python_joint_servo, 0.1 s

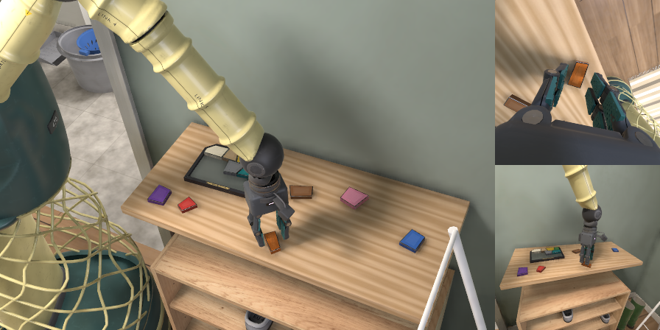R joints 139 -5 -4 107 13 -32 58, 725 -222 45, 0 0 -100, -93 -37 0, 43. Torso joints 630. Base. Camera 840 -1040 1076, -12 70 -71, 99 8 -10
arm.servo_j([2.420, -0.095, -0.078, 1.867, 0.230, -0.566, 1.005])
arm.gripper.move(0.043)
torso.move(0.630)
base.move(0.000, 0.000, 0.000)

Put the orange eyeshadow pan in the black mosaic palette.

arm.servo_j([2.401, -0.095, -0.077, 1.861, 0.232, -0.553, 1.005])
